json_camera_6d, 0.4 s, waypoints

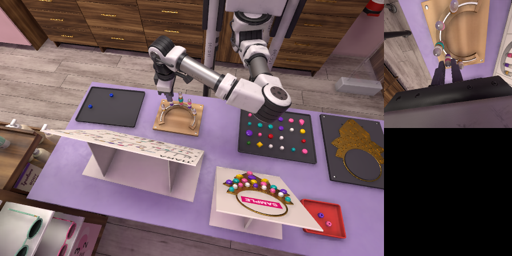R -87 -127 795, 2 49 87, -15 86 -48, 16. Base. Camera 714, -1 -49 -87
{"arm": {"position": [-0.087, -0.127, 0.795], "rotation": [0.989, 0.120, -0.088, -0.148, 0.862, -0.485], "gripper": 0.016}, "base": [0.000, 0.000, 0.000]}

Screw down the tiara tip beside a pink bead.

{"arm": {"position": [-0.088, -0.126, 0.796], "rotation": [0.986, 0.136, -0.096, -0.165, 0.860, -0.483], "gripper": 0.028}, "base": [0.000, 0.001, 0.000]}
